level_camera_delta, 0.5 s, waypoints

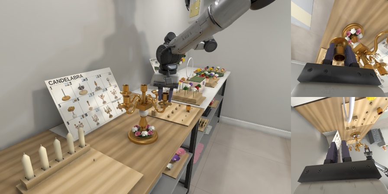R 138 172 1323, -29 82 -49, 85 0 -52, 15. L 87 244 667, -2 100 1, -97 -2 25, 29. Base. Camera 473, 1 34 94, 100 -2 0

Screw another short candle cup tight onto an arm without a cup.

R500500500 L500508500500500500492 B500500500
